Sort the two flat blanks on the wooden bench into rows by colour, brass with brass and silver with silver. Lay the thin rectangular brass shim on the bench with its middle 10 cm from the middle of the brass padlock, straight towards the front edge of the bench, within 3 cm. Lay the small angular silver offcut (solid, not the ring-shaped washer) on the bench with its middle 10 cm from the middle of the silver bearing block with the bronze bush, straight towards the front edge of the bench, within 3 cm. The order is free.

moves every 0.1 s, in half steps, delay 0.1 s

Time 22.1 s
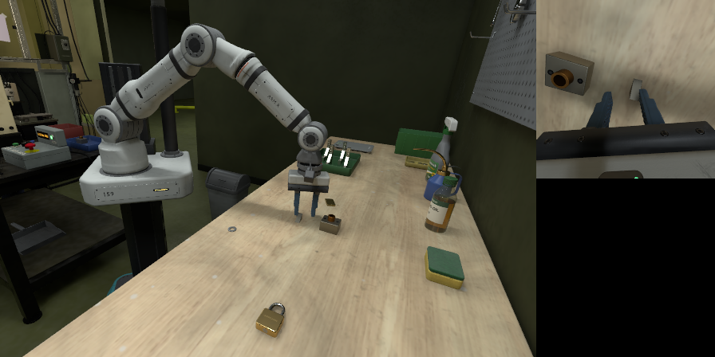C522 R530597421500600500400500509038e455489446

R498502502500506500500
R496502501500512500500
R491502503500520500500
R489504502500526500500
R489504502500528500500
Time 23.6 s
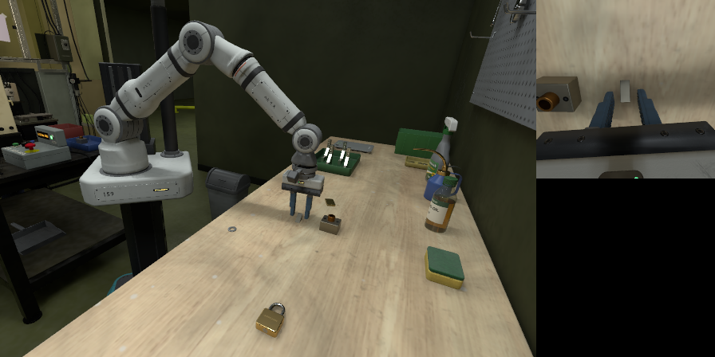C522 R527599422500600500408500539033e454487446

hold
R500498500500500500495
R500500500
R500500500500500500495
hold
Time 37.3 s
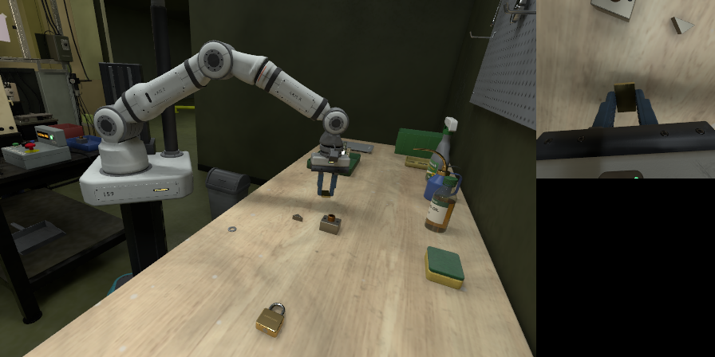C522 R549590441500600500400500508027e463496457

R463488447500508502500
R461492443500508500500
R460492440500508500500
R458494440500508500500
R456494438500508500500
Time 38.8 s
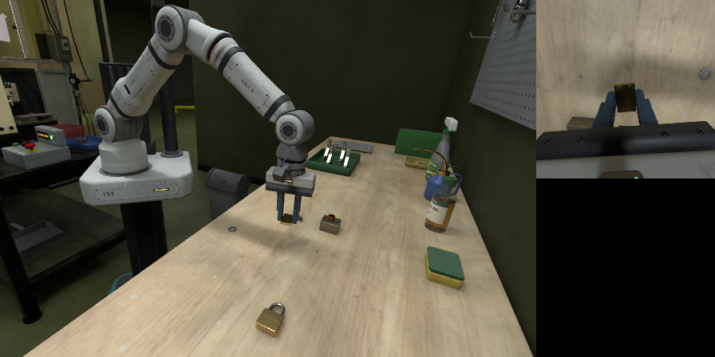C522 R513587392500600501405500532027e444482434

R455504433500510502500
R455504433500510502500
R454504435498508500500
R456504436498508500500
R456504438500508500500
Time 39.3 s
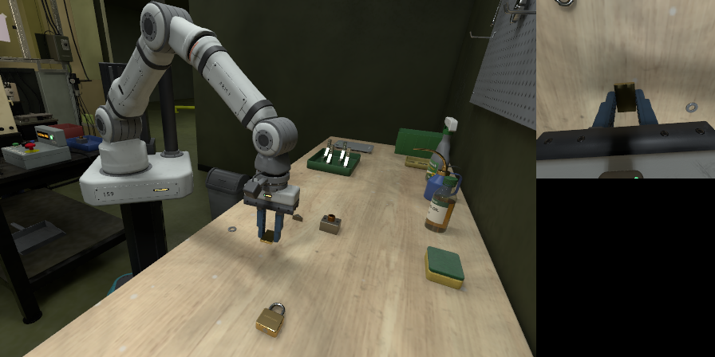C522 R502589375500600500408500539027e439482425

R458506440500510500500
R461506444500508500500
R465506447500508500500
R465508447500506500500
R466510447498504500500
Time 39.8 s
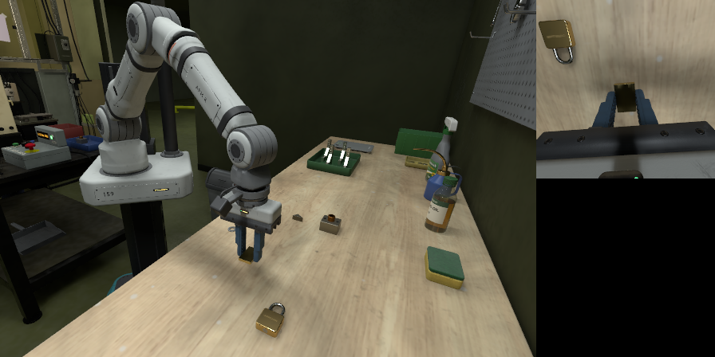C522 R492590360500600501411500546027e434484417

R470510452
R473512457
R474516461
R478520466
R483522471
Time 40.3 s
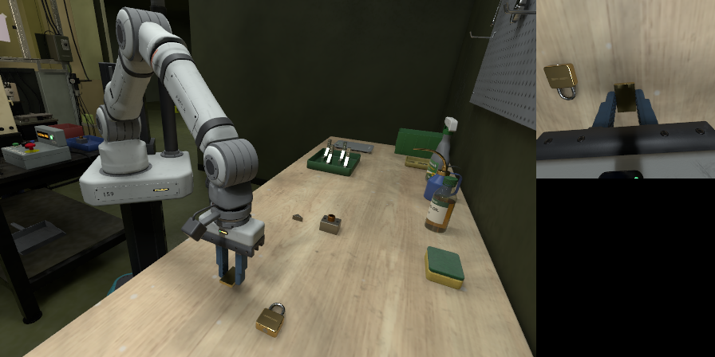C522 R484594349500600500412500547027e431487411

R487526480
R492526488
R495522493
R496518497
R500514500
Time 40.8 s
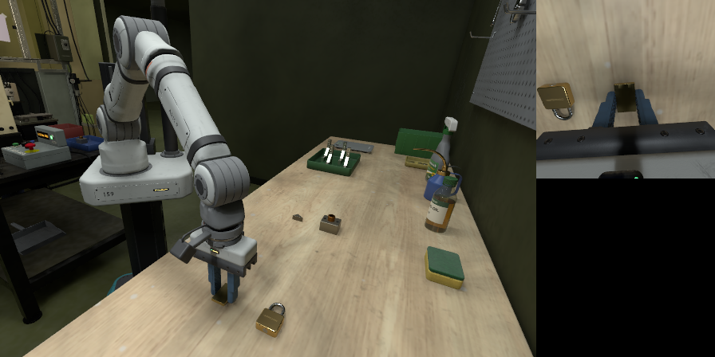C522 R482600345500600500412500547027e431492407

R502508500
hold
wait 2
R498500500500500500519
hold
hold
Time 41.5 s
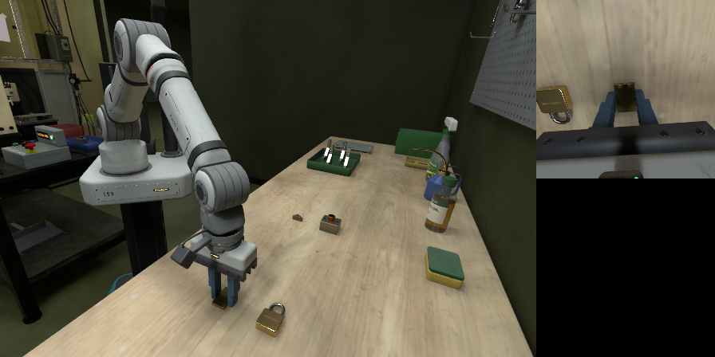C522 R482602345500600500412500547027e432493406

hold
hold
hold
R500496502
R500492502
R500484502
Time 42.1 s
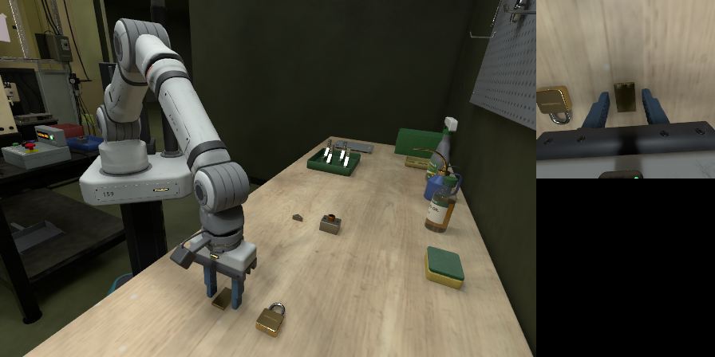C522 R482602345500600500412500547046e432493406

R498476502
R496468501
R494464501
R491458503502500500511
R487454504
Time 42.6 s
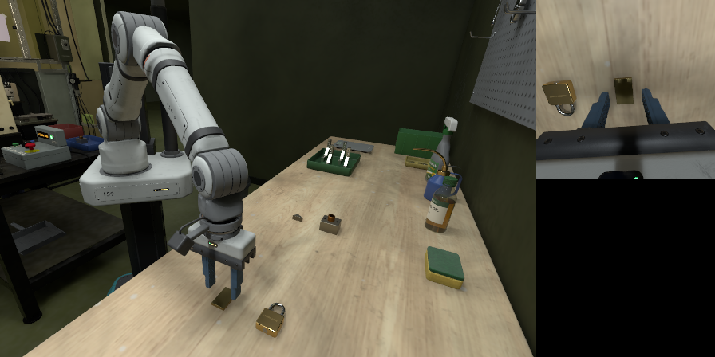C522 R481596345500600500412500547046e430489408

R481452507500500500521
R474450510
R469450513500500500515
R463454514
R461458514500500500513
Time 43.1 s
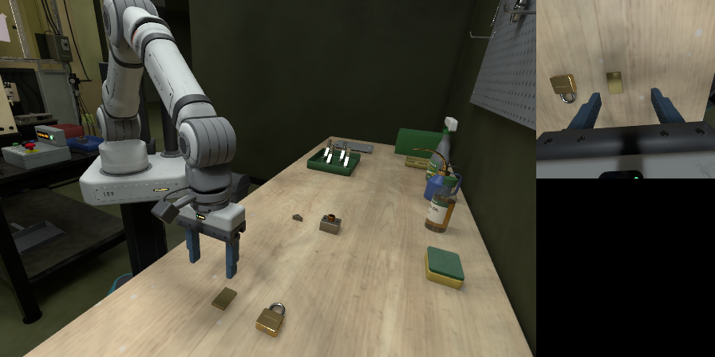C522 R476583347500600500412500547076e424481412

R459464515
R459470515500500500513
R461474514
R465478512502500502512
R470484511
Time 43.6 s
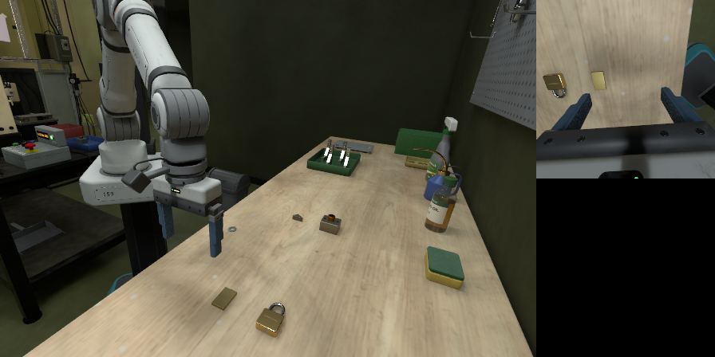C522 R465574350501600500412501547100e417471418

R476488508
R483492505
R491494503
hold
hold
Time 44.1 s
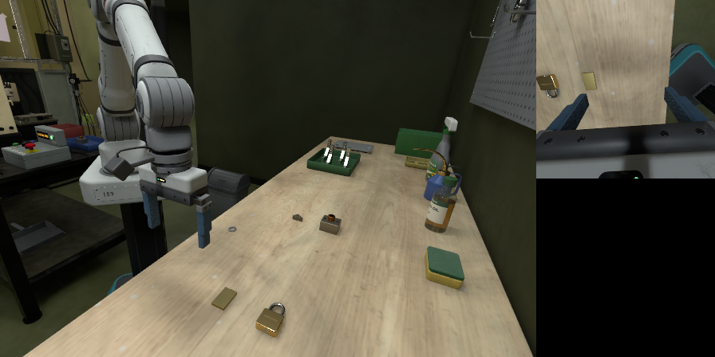C522 R460572352500600500412500547110e413468420

hold
hold
hold
hold
hold
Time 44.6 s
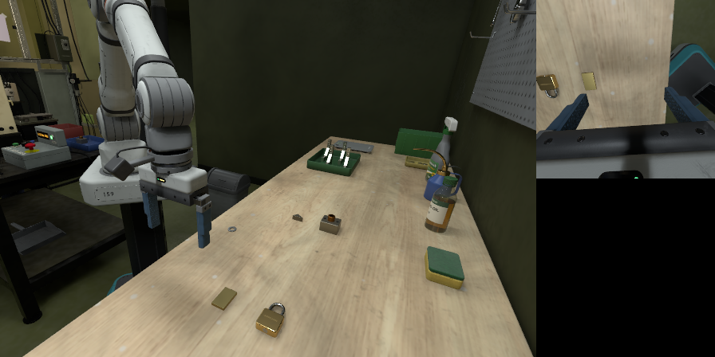C522 R460572352500600501412499547110e413468420

hold
hold
hold
hold
hold
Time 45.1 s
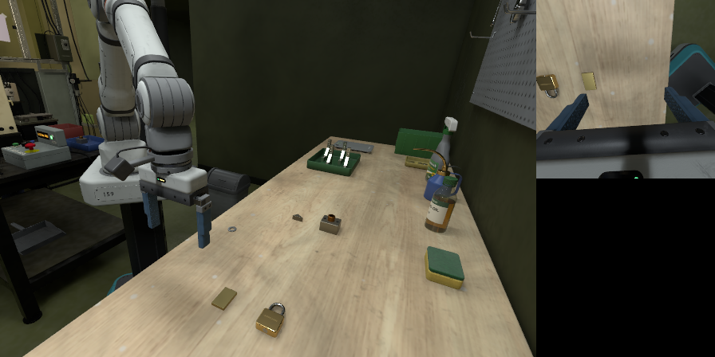C522 R460572352500600501412499547110e413468420

done
